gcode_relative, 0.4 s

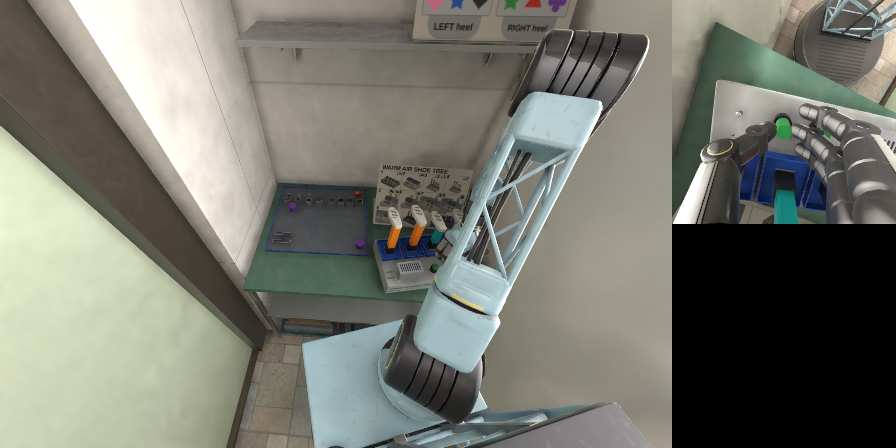R 396 -375 126, -17 4 -98, -8 100 5, 17, tips 0 -21 177, 30 28 178, 0 19 180, -30 27 178. Base. Camera 15 186 951, 62 -14 -77, -22 -98 0

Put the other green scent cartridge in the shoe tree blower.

G91 G1 X-0.2 Y-0.1 Z-10.3 A0.0 B0.0 C0.0 S1.9
